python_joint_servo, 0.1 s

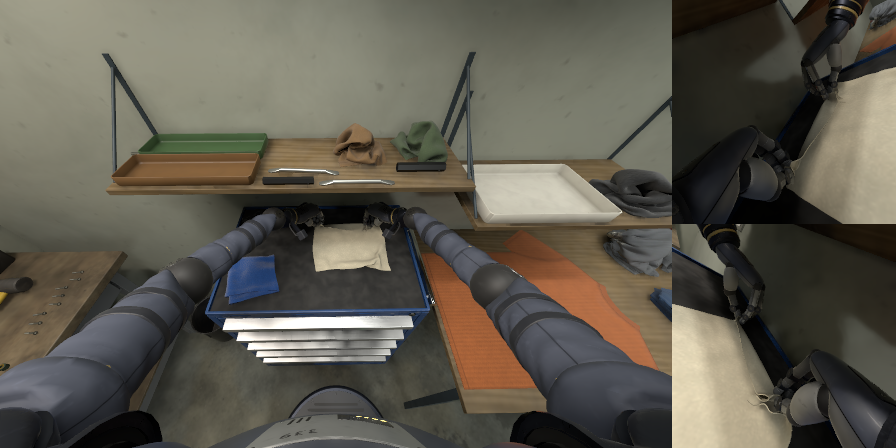R joints 50 18 -56 39 105 -28 -66, 715 -125 989, 25 23 -94, 69 64 34, 0, tips 14 40 124, 22 53 126, 4 53 125, -13 49 122, -28 52 110. L joints 52 15 -65 40 106 -22 -59, 713 71 988, 25 -24 -94, -68 64 -35, 0, tips 15 -46 122, 22 -57 126, 4 -52 123, -13 -51 122, -28 -54 110. Torso joints 941. Base. Head 0 49. Camera 129 0 1650, 66 0 -75, 0 -100 0
right.servo_j([0.868, 0.319, -0.980, 0.689, 1.838, -0.497, -1.144])
right.gripper.move(0.000)
right.move_thumb(0.014, 0.040, 0.124)
right.move_index(0.022, 0.053, 0.126)
right.move_middle(0.004, 0.053, 0.125)
right.move_ring(-0.013, 0.049, 0.122)
right.move_little(-0.028, 0.052, 0.110)
left.servo_j([0.909, 0.261, -1.140, 0.700, 1.847, -0.387, -1.024])
left.gripper.move(0.000)
left.move_thumb(0.015, -0.046, 0.122)
left.move_index(0.022, -0.057, 0.126)
left.move_middle(0.004, -0.052, 0.123)
left.move_ring(-0.013, -0.051, 0.122)
left.move_little(-0.028, -0.054, 0.110)
torso.move(0.941)
base.move(0.000, 0.000, 0.000)
head.move(0.001, 0.849)

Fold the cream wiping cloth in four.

right.gripper.move(0.033)
right.move_thumb(0.015, 0.019, 0.125)
right.move_index(0.021, 0.072, 0.126)
right.move_middle(0.004, 0.073, 0.126)
right.move_ring(-0.014, 0.073, 0.122)
right.move_little(-0.028, 0.077, 0.110)
left.gripper.move(0.034)
left.move_thumb(0.015, -0.020, 0.125)
left.move_index(0.021, -0.072, 0.125)
left.move_middle(0.004, -0.074, 0.125)
left.move_ring(-0.013, -0.072, 0.122)
left.move_little(-0.028, -0.074, 0.110)
head.move(0.001, 0.848)
